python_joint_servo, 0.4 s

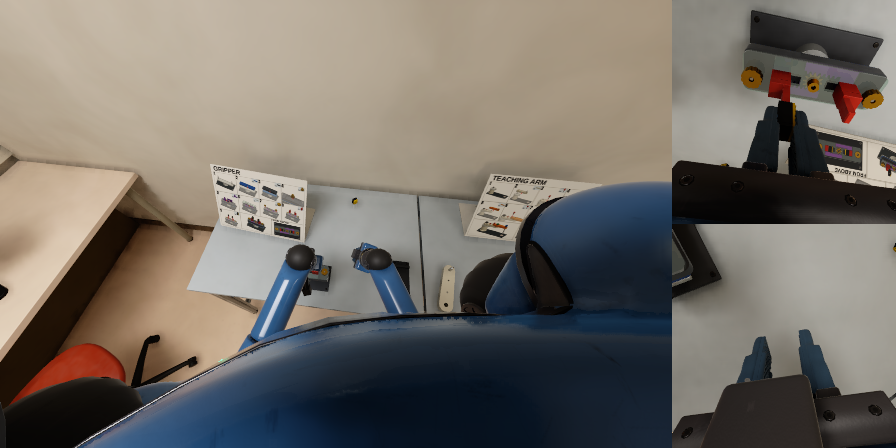R joints -4 -24 115 1 -63 -52, 387 -190 126, 46 5 -88, 75 -56 36, 31. L joints -39 -5 109 -4 -89 15, 386 -8 164, 25 -10 -96, 39 92 0, 16. Torso joints 839. Base. Head -16 60. Camera 94 -18 948, 48 -13 -87, -27 -96 0
right.servo_j([-0.075, -0.418, 2.001, 0.012, -1.098, -0.914])
right.gripper.move(0.031)
left.servo_j([-0.676, -0.089, 1.904, -0.077, -1.555, 0.267])
left.gripper.move(0.016)
torso.move(0.839)
base.move(0.000, 0.000, 0.000)
head.move(-0.273, 1.051)

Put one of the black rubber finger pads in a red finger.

left.servo_j([-0.674, -0.092, 1.877, -0.077, -1.526, 0.268])
left.gripper.move(0.000)
